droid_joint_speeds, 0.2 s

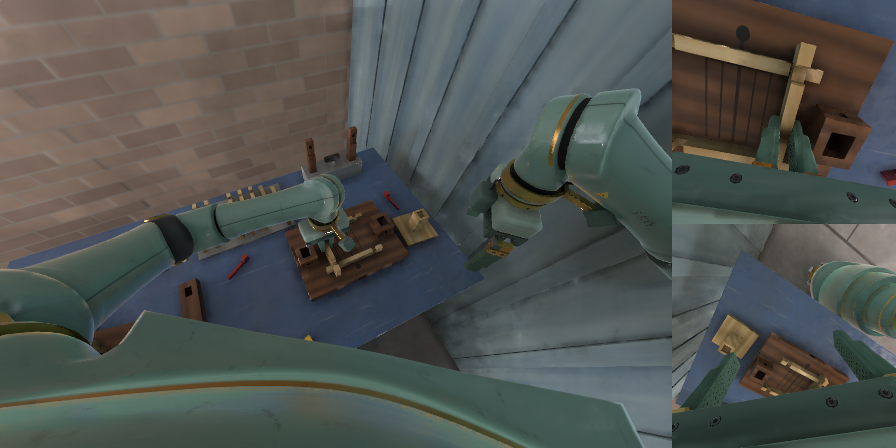R joints 61 45 -51 129 142 -151 56, 361 -201 262, 1 0 -100, -98 17 0, 110. L joints 48 24 -68 102 89 -120 142, 395 88 69, 0 0 -100, -57 82 0, 11. Torso joints 391. Base. Camera 117 12 614, 54 9 -84, 17 -99 0

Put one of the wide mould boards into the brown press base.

[0.00, 0.00, 0.00, 0.00, 0.00, 0.00, 0.00, 0.00, 0.02, 0.00, 0.00, 0.00, 0.03, -0.02, 0.01, 1.00, 0.000, 0.000, 0.000, 0.00]
